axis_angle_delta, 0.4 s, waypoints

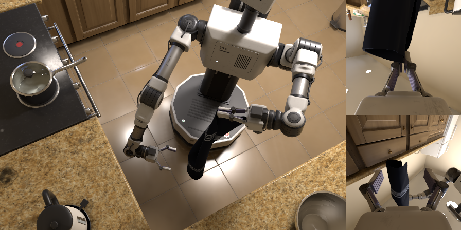R 613 -130 730, -3 100 5, -100 -3 0, 92. L 605 -16 1360, 3 -97 -26, 100 3 0, 2. Camera 1111 -107 2317, -42 -6 -91, -29 95 8

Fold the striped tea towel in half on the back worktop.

right position: 0.0 0.1 0.1; rotation: -0.46 -0.89 0.00 0.1
left position: -0.1 0.1 -0.1; rotation: 0.10 0.99 0.12 0.1; gripper: 0.0
